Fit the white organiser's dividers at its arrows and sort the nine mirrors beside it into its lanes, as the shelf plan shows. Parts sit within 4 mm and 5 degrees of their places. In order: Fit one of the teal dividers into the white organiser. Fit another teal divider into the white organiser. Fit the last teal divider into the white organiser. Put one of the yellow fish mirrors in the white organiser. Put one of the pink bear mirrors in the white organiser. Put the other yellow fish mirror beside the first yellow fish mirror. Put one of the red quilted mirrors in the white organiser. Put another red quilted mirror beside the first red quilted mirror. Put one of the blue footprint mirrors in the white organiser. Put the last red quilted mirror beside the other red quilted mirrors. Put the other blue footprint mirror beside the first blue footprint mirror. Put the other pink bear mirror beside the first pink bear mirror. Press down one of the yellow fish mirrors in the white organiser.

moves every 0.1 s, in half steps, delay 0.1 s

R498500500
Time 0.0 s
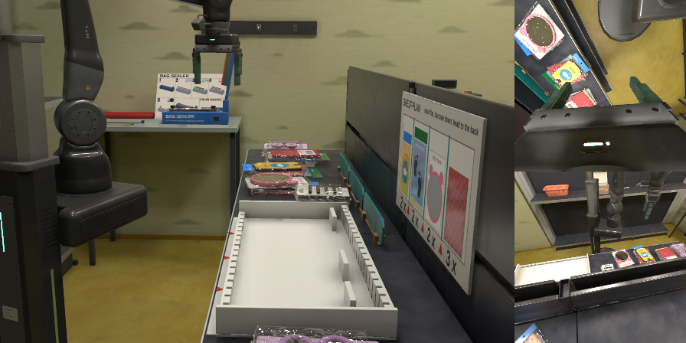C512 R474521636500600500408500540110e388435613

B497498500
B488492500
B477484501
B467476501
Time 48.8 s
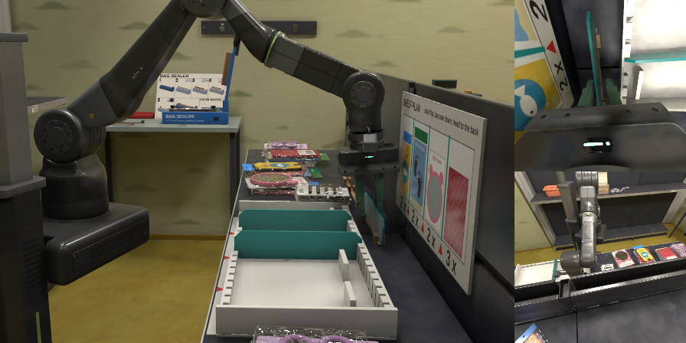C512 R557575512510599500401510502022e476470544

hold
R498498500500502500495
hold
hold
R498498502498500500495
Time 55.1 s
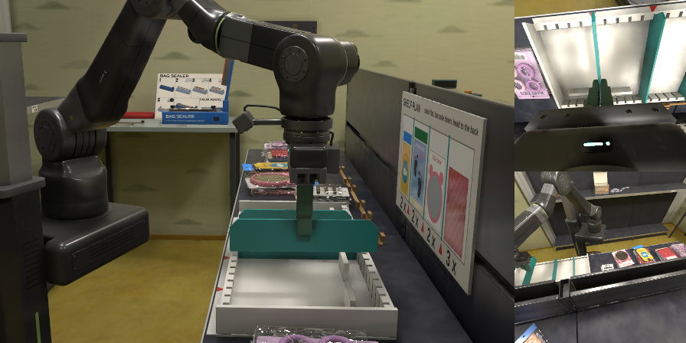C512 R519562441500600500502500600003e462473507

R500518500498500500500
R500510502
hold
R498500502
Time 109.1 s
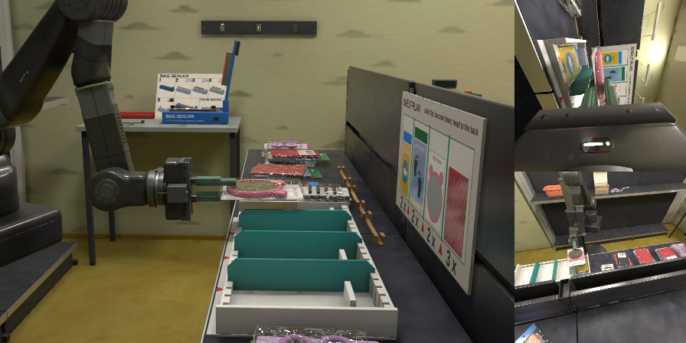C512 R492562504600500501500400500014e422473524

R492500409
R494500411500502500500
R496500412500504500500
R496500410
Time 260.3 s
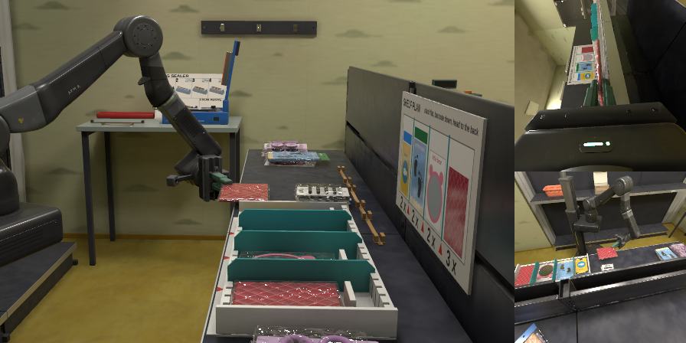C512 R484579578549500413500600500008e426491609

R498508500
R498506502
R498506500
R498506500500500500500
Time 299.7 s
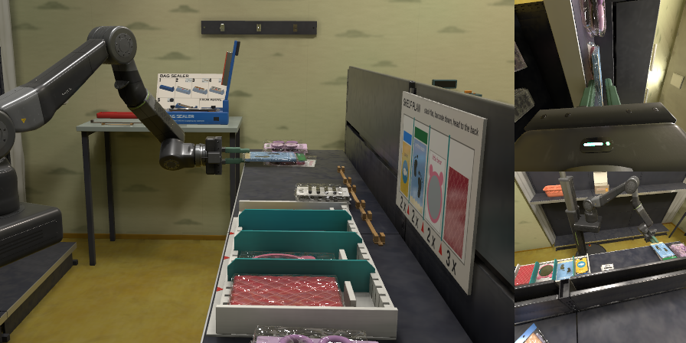C512 R495577673600500503500400500018e403496637

hold
R498498500500502500495
hold
hold
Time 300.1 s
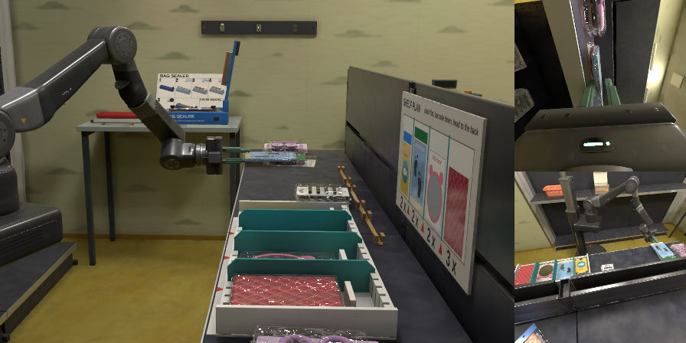C512 R495577674600500502500400500013e403496637

R498498498500500498496
hold
R498498498500500500497
hold
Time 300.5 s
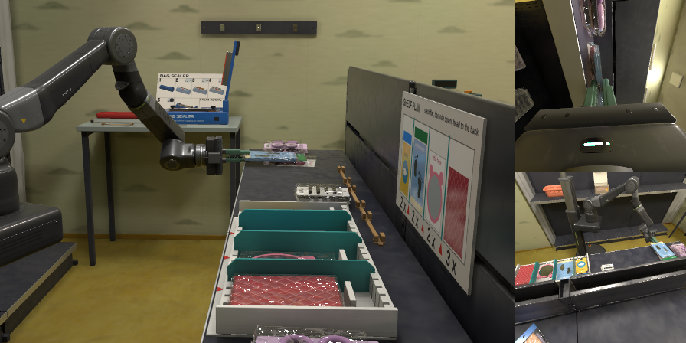C512 R495577673600500502500400500008e403496637

hold
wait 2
R498490498
R498482498
R496470498
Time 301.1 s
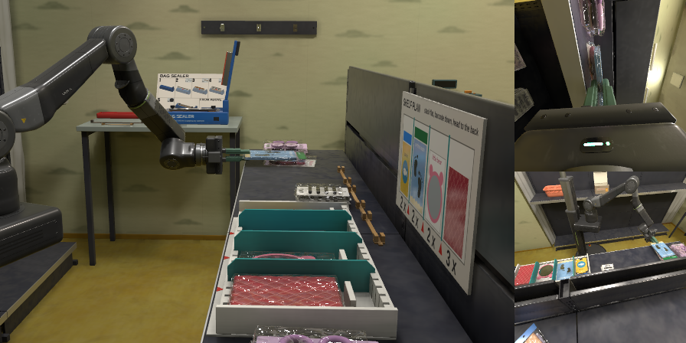C512 R495576673600500502500400500008e403494637

R494458496
R493454489
R493456480
R493466457
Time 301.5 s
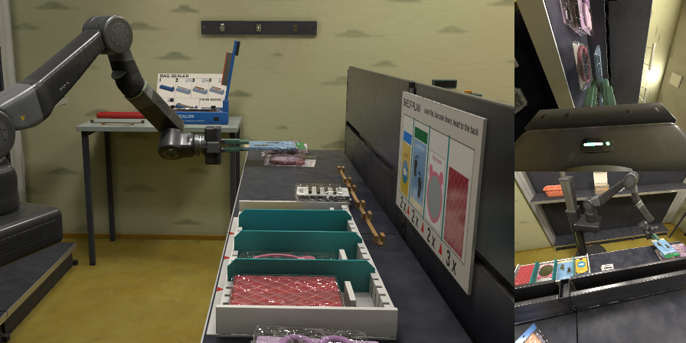C512 R494567671600500502500400500008e401487633

R490474435
R488478415500502498500
R488480403
R491486399
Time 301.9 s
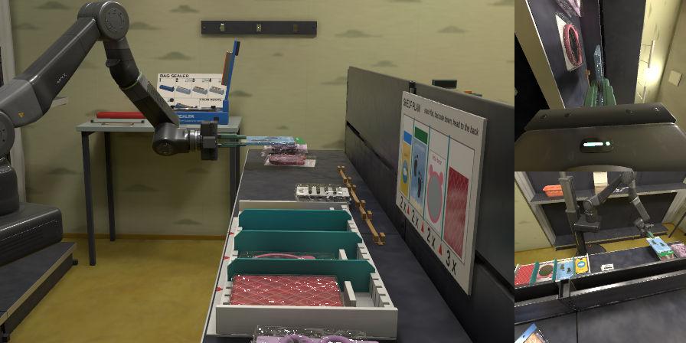C512 R493562654600500502500400500008e401478625

R491490401
R495496399500502498500
R499498396
R499500398500502500500
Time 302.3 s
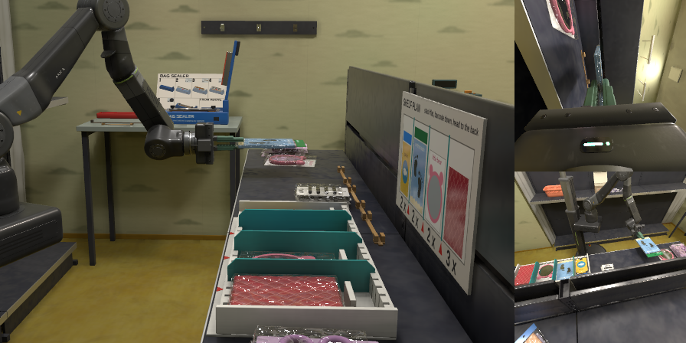C512 R492562632600499502499400500008e405473617

R495500401
R495502401500502498500
R495502399500502498500
R495500397
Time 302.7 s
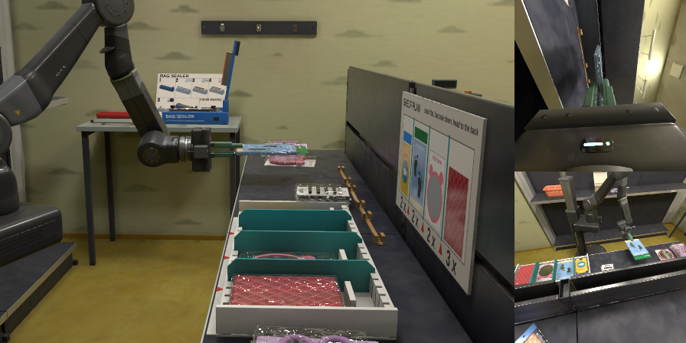C512 R492563610600500501500400500008e410471608

R497496396
R497496396
R495498397
R495498399500502498500
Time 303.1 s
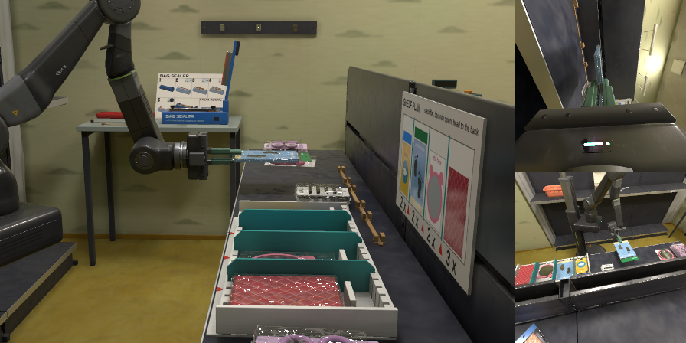C512 R492562588600500501500400500008e417470596

R496498404
R497496402500502500500
R497496400500502500500
R495496399
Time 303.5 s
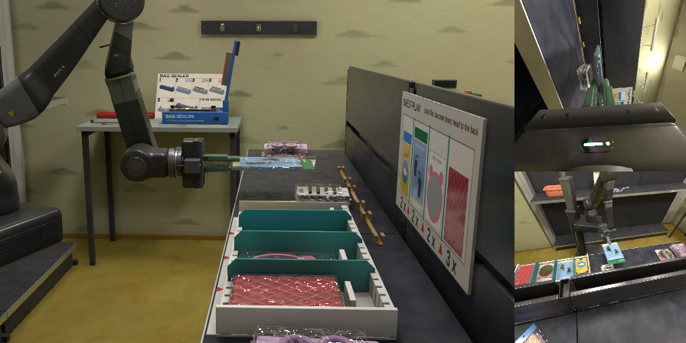C512 R492562567600500500500400500008e424470580

R495498401500502498500
R497498400
R499498398
R499498400
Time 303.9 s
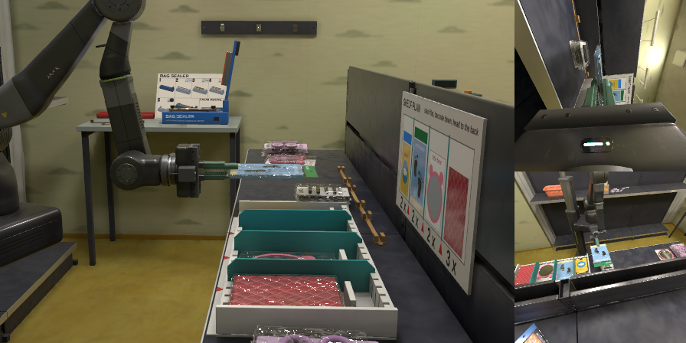C512 R492562545600500499500400500008e428471561

R497496402500502500500
R491496401
R489496401
R493498401500502498500
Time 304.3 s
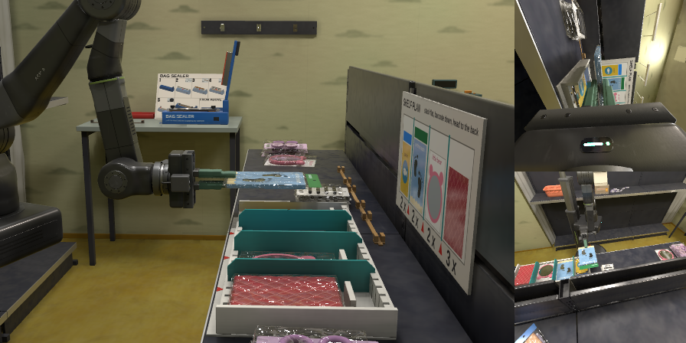C512 R491562523600500499500400500008e426471541

R499498402
R500500404
R500502408
R498506418
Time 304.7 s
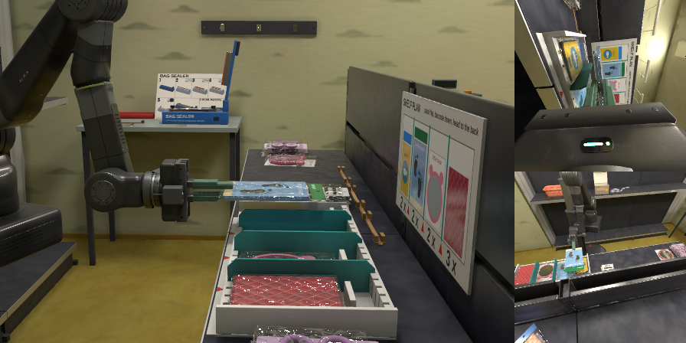C512 R491562502600499498499400499008e422474523

R497508432
R495512450
R496516464
R498514476
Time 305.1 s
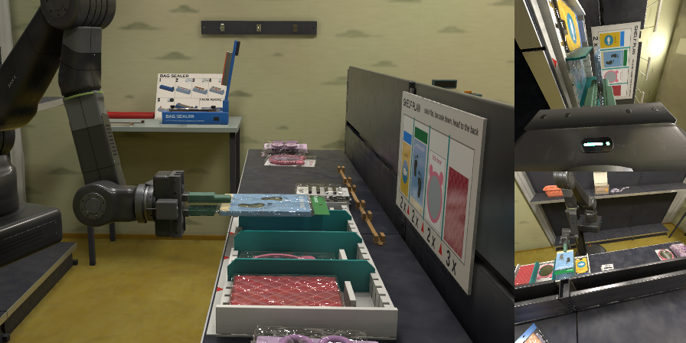C512 R490565489600499498499400500008e421478513

R497508486
hold
R498498500
hold
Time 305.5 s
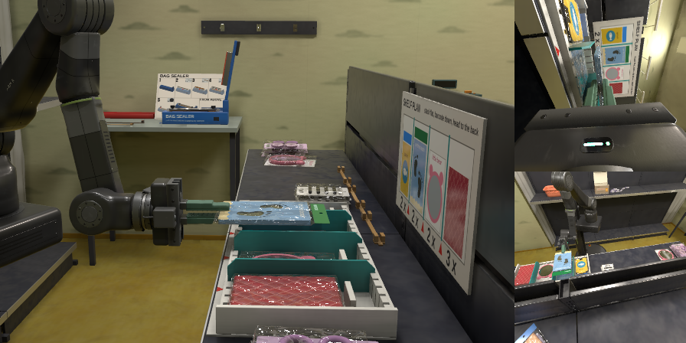C512 R490566487600499498499400499008e421479511

R500498502
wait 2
R500498504
R500500506
R500500506
R500498504
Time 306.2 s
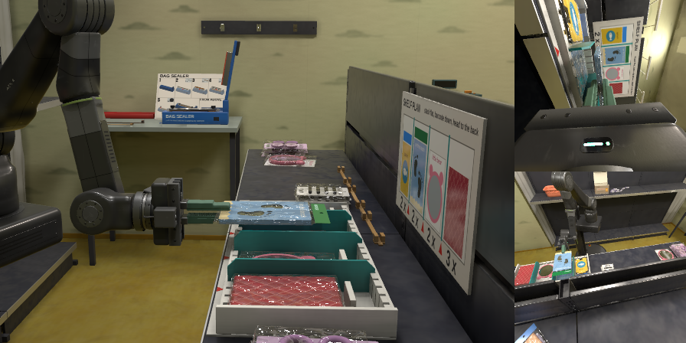C512 R490567488600499498499400499008e421479512

hold
hold
R500504502
R500512502500500502500
R500520502
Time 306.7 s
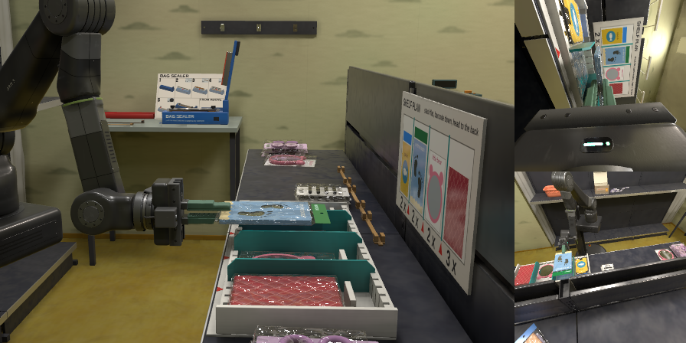C512 R491568488600500498500400499008e422480512

R498524502500500502500
R500526502498500502500
R502524502498500504500
R502518502
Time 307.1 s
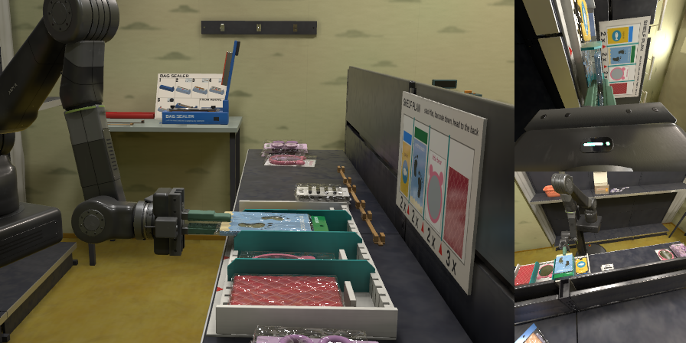C512 R491573488600502498502400500008e424484510

R500512502
R500506502500500500500
hold
hold
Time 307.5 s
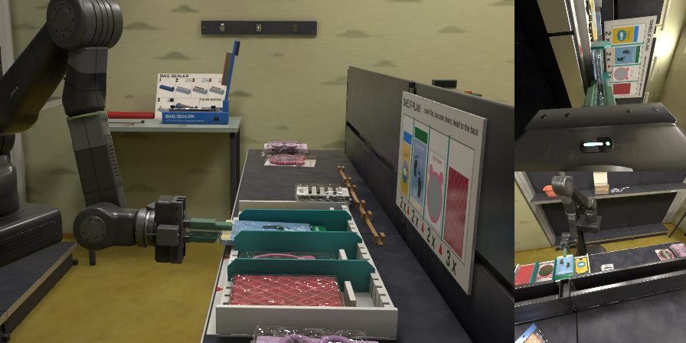C512 R491576488600503498503400500008e425485510

hold
R498500502
R498502502
R498502502
R498502502
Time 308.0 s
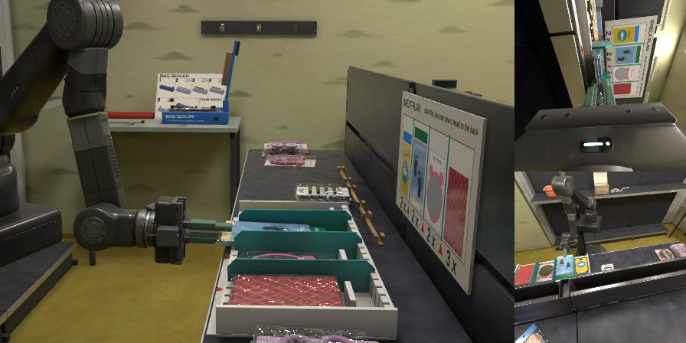C512 R491576488600504498504400500008e425486510

R500502502
R500502502
R500504502
R500506502
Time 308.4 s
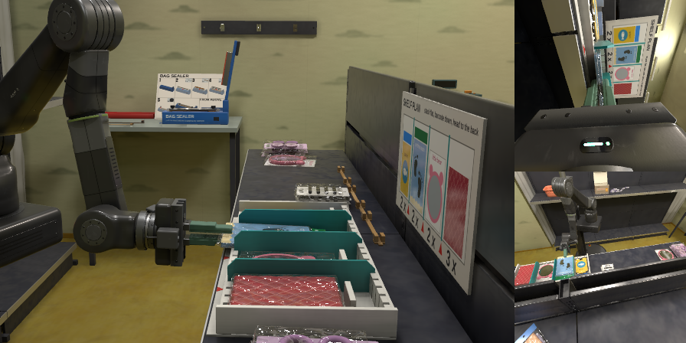C512 R491577487600503498503400500008e425487509

R500498502
hold
hold
hold
